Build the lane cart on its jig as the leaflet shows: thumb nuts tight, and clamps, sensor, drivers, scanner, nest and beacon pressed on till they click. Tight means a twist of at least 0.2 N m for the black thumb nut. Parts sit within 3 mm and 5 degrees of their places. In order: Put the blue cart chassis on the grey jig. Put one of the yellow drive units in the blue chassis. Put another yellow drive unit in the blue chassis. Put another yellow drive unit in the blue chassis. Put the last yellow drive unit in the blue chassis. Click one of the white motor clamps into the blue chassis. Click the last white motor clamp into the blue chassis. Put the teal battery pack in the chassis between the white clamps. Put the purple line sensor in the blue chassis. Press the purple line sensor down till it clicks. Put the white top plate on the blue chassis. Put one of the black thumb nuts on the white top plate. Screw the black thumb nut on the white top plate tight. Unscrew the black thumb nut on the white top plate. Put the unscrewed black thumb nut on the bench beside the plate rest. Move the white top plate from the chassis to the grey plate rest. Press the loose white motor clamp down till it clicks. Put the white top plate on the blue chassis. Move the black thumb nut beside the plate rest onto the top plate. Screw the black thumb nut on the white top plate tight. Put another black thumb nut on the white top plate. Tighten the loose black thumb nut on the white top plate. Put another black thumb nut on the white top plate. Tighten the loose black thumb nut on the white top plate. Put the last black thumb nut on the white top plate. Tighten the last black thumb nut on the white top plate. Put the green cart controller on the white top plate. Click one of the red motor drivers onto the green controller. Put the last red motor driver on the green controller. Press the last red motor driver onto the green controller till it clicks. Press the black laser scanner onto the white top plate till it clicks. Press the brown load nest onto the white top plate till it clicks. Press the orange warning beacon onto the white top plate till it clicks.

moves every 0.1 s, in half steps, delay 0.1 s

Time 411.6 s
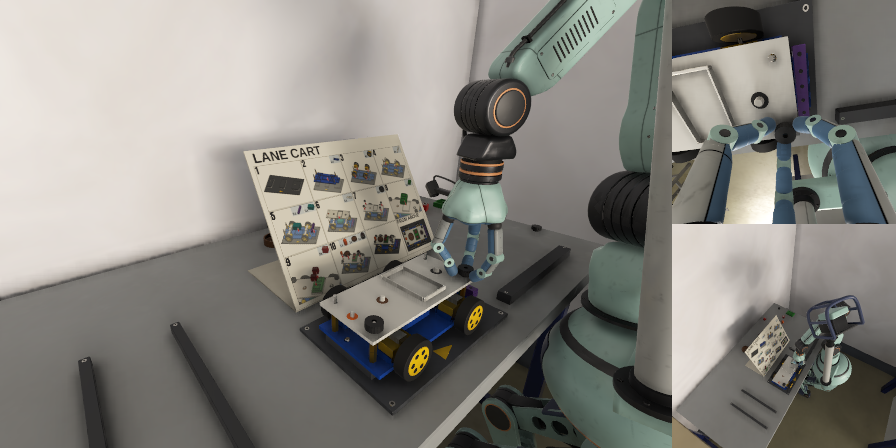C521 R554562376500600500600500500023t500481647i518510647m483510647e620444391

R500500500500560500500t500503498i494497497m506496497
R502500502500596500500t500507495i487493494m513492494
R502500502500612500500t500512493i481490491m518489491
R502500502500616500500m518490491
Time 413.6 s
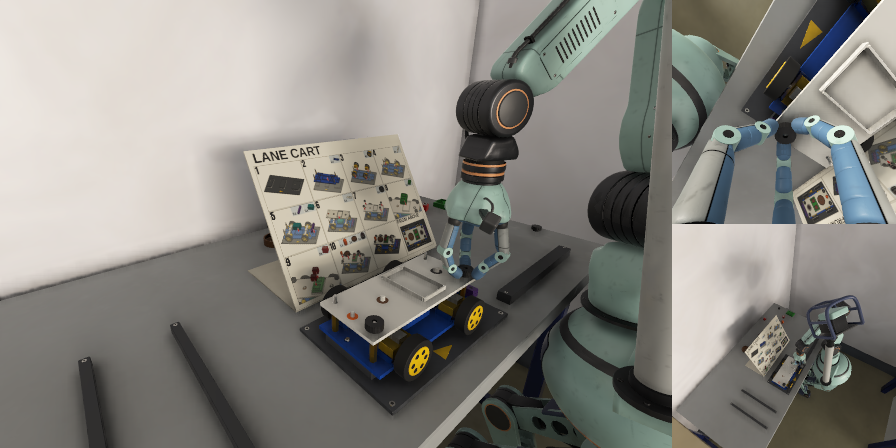C521 R555562375500600500433500574019t500485646i516509646m484509647e620444391

R498500498500616500500i483491491m518492490
R498500498500616500500
R498500500500616500500
R498500500500618502500
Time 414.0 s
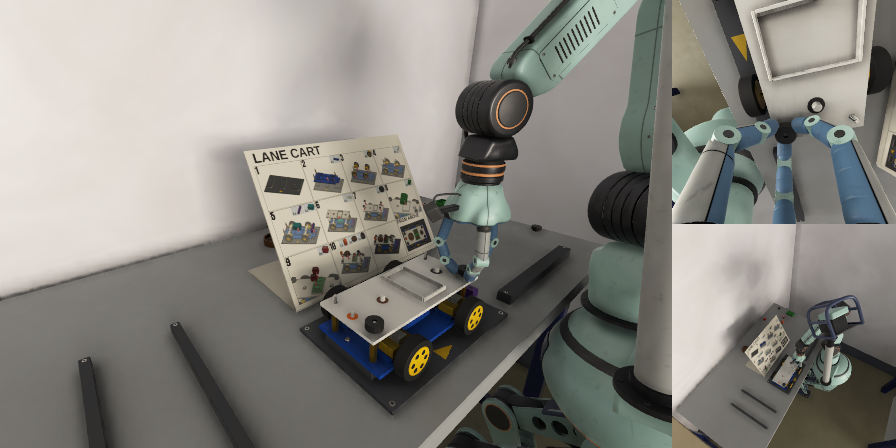C521 R555562375500600500515500599019t500485646i516509646m485510647e620444391

R498500500500616502500
R498500502500610500500
R498500500500568500500
R498500500500524500500
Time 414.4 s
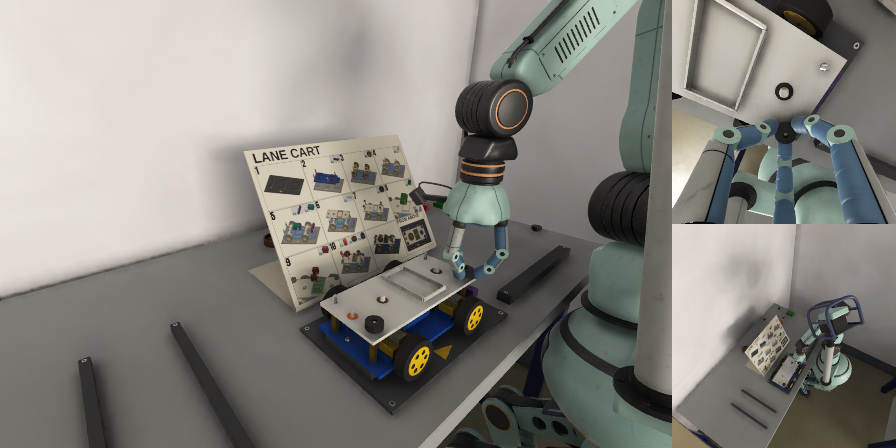C521 R554562375500600500585500552018t500484646i517508646m485510646e620444391

Ri482493491m517490491
hold
Rt500509496i486495494m513492494
R500500500500496500500t500503499i495498498m505497498
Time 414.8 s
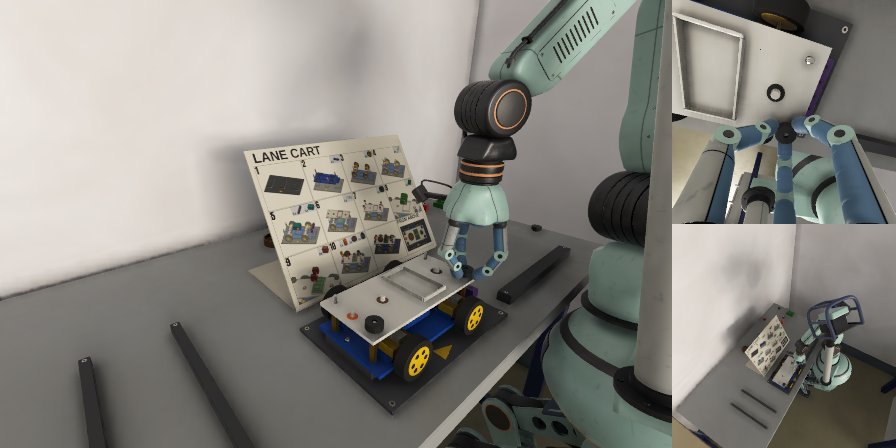C521 R554562375500600500590500543019t500485646i517509646m485510646e619444391

R500500500500492500500t500499500i501500500m500501500
R500500500500486500500t500497500i503501500m498502500
R500502500500476500500t500495500i504502500m496503500
R500502498500440500500t500494500i504502500m496503499
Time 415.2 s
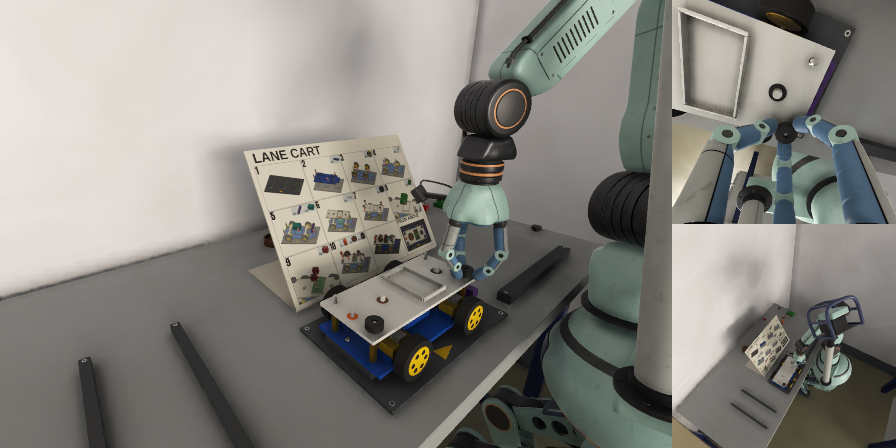C521 R554562375500600500588500548023t500483646i518510647m483510647e620444391

R502500498500402500500i502501500m497501499
R502500500500388500500m498500500
R502500500500384500500t500499500
R502500500498384500500
